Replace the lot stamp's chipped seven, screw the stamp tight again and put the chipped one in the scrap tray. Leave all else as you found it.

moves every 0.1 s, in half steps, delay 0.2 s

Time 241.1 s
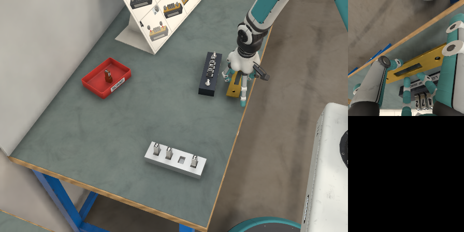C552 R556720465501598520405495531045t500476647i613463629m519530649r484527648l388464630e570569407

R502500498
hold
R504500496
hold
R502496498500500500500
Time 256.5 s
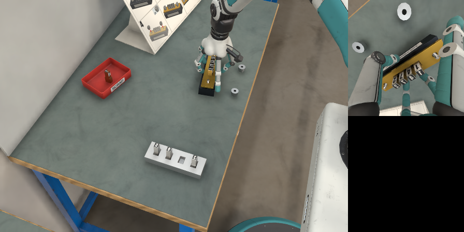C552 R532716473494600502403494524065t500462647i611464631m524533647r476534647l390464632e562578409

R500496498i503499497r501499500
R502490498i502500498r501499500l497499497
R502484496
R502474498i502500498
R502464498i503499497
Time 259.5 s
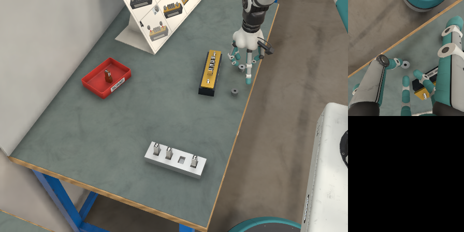C552 R561717481500600500405500530037t500474647i610464632m516522647r484521647l387463629e576577413

R502518498
R502508496
hold
hold
hold
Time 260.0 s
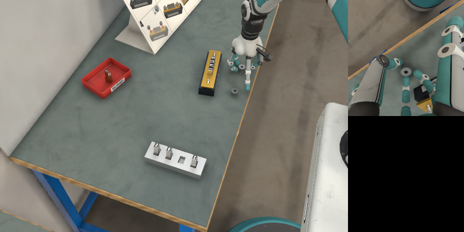C552 R561723481500600500405500531037t500474647i610464632m516522647r484521647l387463629e576583415

Rt500504501m498498500r502498500
hold
Rm498498500r502498500
Rt500504500m498497500r502498500
Rt500504500r502497500
Rt500504500m498497500
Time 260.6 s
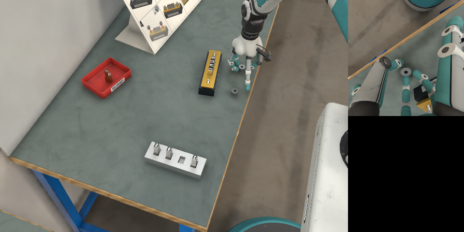C552 R561723481500600501405500531031t500478648i610464632m514520647r486520647l387463629e576583415

Rt500504500
Rt500504500m498497500r502497500
Rt500504500
Rt500505500m498497500r501497500
Rt500505499r501497500
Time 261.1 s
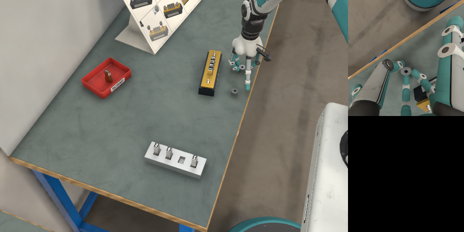C552 R562723481500600501405500531023t500483648i610464632m512516647r488517647l387463629e576583415

Rt500507498
Rt500510495m499497500r501497500
R500496498t500512493
R500492498
R500486498
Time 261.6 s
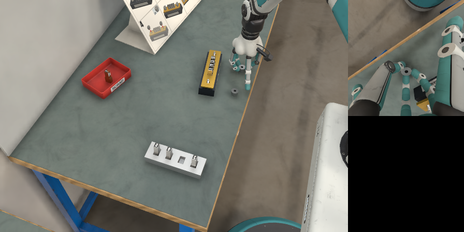C552 R562723481500600501405500531022t500485648i610464632m512517649r487518649l387463629e576583415

R500478498
R500464496500490500500
R500456496500480500500
R496458500500472500500
R492466503500468500500
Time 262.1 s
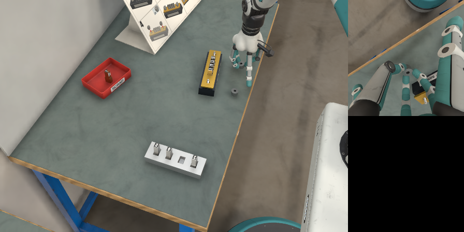C552 R561717481500600501403500526022t500489646i610464632m513519650r486519650l387463629e576579414

R490472503500466500500
R490472503500464500500
R490472503500464500500
R488474503500466500500
R484482504500466500500
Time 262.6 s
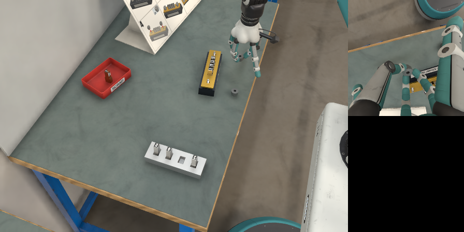C552 R559709482500600501400500494022t500489646i610464632m513519650r486519650l387463629e576574412

R481488506500466500500
R481492506500466500500
R481492506500466500500
R479490506500466500500
R478490504502466500500
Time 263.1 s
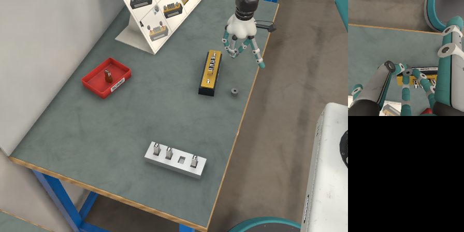C552 R554705484500600500408500462022t500489646i610464632m513519650r486519650l387463629e573573411

R478492504502466502500
R481492506500466502500
R481492506500466500500
R479492508500466500500
R477498506500466500500
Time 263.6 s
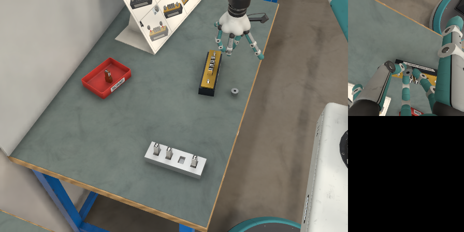C552 R548704486499600500425500434022t500489646i610464632m513519650r486519650l387463629e571575411

R479500506500466500500
R481500506500466500500
R481500506500466502500
R477500506502466502500
R477502506502466500500
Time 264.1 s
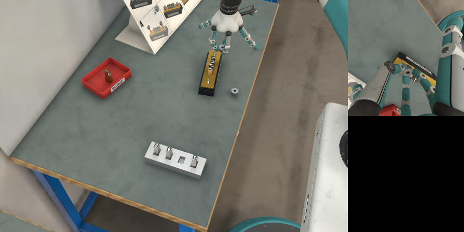C552 R541704489500600500451500413022t500489646i610464632m513519650r486519650l387463629e568579411

R481504506500466500500
R486508503500468500500
R492508501500474500500
R498508500502482500500
hold
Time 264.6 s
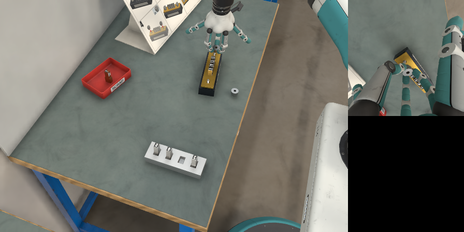C552 R536706491499600500480500402022t500489646i610464632m513519650r486519650l387463629e565584412

hold
hold
R500498500494500501500
R500500502488500499500
R501502506484500498500
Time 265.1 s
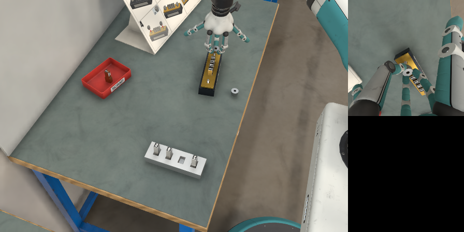C552 R536707491500600500486500401022t500489646i610464632m513519650r486519650l387463629e565585412

R501502508481500496500
R501502508479500496500
R501502506482500498500
R500502504486500497500
R502498500490500499500
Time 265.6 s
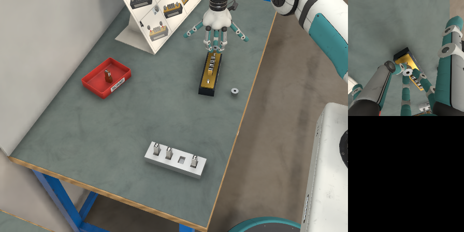C552 R536708493502599483486483402022t500489646i610464632m513519650r486519650l387463629e565601416

hold
hold
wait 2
R500498496
hold
R502498496
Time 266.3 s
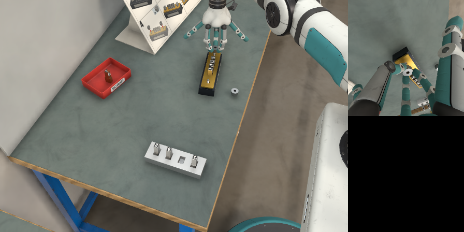C552 R536708493503597477486478404022t500489646i610464632m513519650r486519650l387463629e565615416

hold
R502500498
R502500498
R502500496
R502498496500500500500
